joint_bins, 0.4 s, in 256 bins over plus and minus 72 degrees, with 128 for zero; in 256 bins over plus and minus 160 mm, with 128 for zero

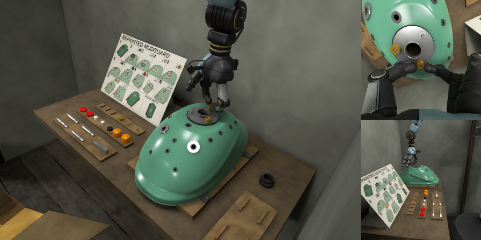R joints 17 58 9 94 -16 29 -60, 748 -127 212, 0 0 -100, 47 88 0, 14, tips 0 -21 158, 30 118 163, 0 16 160, -30 114 166. Torso joints 762. Base. Camera 148 -490 626, 64 52 -57, 66 -74 7

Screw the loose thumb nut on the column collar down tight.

116 127 111 128 159 127 189 1 128 129 128 128 122 132 128 126 126 128 124 130 128 128 128 128
